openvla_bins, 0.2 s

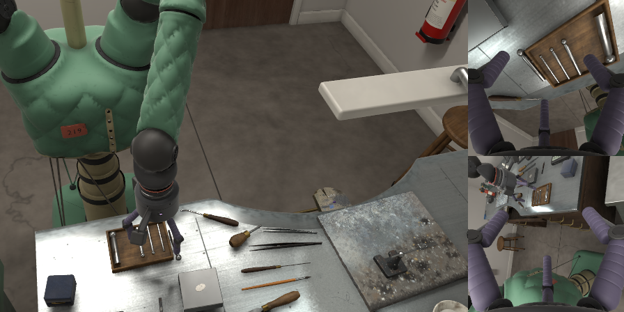R -514 -56 847, 69 71 12, -65 69 -33, 102. L -156 165 937, -8 72 69, -97 11 -22, 102. Camera 873, 11 -67 -74

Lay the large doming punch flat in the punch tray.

128 128 128 128 128 128 255 135 128 128 131 107 132 255
